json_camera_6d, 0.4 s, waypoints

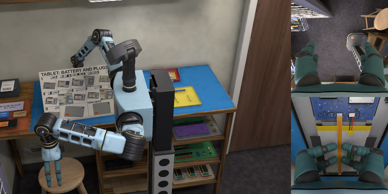R -428 -61 2422, -1 81 59, 18 58 -79, 7, tips 19 -12 110, 19 12 110, -19 10 109, -19 -12 110. L -343 276 1384, 0 81 59, -16 -58 80, 112, tips 19 66 131, 19 -66 131, -19 -66 131, -19 66 131. Base. Camera 2227, 1 -81 -59
{"right": {"position": [-0.428, -0.061, 2.422], "rotation": [0.983, -0.099, 0.152, 0.181, 0.579, -0.795], "gripper": 0.007, "thumb": [0.019, -0.012, 0.110], "index": [0.019, 0.012, 0.110], "middle": [-0.019, 0.010, 0.109], "ring": [-0.019, -0.012, 0.110]}, "left": {"position": [-0.343, 0.276, 1.384], "rotation": [-0.987, 0.089, -0.131, -0.158, -0.581, 0.799], "gripper": 0.112, "thumb": [0.019, 0.066, 0.131], "index": [0.019, -0.066, 0.131], "middle": [-0.019, -0.066, 0.131], "ring": [-0.019, 0.066, 0.131]}, "base": [0.000, 0.000, 0.000]}

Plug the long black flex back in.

{"right": {"position": [-0.428, -0.065, 2.420], "rotation": [0.983, -0.099, 0.152, 0.181, 0.579, -0.795], "gripper": 0.006, "thumb": [0.019, -0.011, 0.109], "index": [0.019, 0.011, 0.109], "middle": [-0.019, 0.010, 0.109], "ring": [-0.019, -0.011, 0.109]}, "left": {"position": [-0.343, 0.275, 1.384], "rotation": [-0.987, 0.088, -0.131, -0.158, -0.581, 0.799], "gripper": 0.112, "thumb": [0.019, 0.066, 0.131], "index": [0.019, -0.066, 0.131], "middle": [-0.019, -0.066, 0.131], "ring": [-0.019, 0.066, 0.131]}, "base": [0.000, 0.000, 0.000]}
